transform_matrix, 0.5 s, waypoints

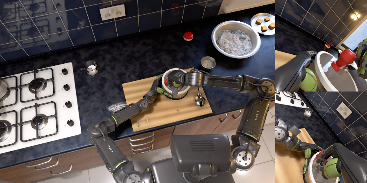R 486 -94 173, 0 0 -100, 91 41 0, 4, tips 15 37 124, 23 56 126, 7 56 125, -10 40 66, -22 39 59. L 550 -103 67, -1 -97 -26, -100 1 0, 96, tips 15 31 111, 21 -118 117, 4 -116 119, -12 -113 118, -28 -107 100. Base. Camera -39 186 1263, 44 -7 -89, -25 -97 -4
right matrix: -0.408 0.913 -0.003 0.486 0.913 0.408 0.000 -0.094 0.001 -0.002 -1.000 0.173; gripper: 0.004; thumb: 0.015 0.037 0.124; index: 0.023 0.056 0.126; middle: 0.007 0.056 0.125; ring: -0.010 0.040 0.066; little: -0.022 0.039 0.059
left matrix: -0.003 -1.000 -0.007 0.550 -0.261 0.007 -0.965 -0.103 0.965 -0.001 -0.261 0.067; gripper: 0.096; thumb: 0.015 0.031 0.111; index: 0.021 -0.118 0.117; middle: 0.004 -0.116 0.119; ring: -0.012 -0.113 0.118; little: -0.028 -0.107 0.100
base: 0.000 0.000 0.000

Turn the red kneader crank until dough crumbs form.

right matrix: -0.410 0.912 0.000 0.599 0.912 0.410 0.004 -0.098 0.004 0.002 -1.000 0.174; index: 0.024 0.057 0.126; middle: 0.006 0.057 0.126; little: -0.021 0.039 0.059
left matrix: -0.003 -1.000 -0.009 0.550 -0.262 0.010 -0.965 -0.105 0.965 -0.001 -0.262 0.067; thumb: 0.016 0.029 0.112; index: 0.022 -0.114 0.119; middle: 0.004 -0.113 0.120; ring: -0.012 -0.112 0.118; little: -0.028 -0.108 0.099
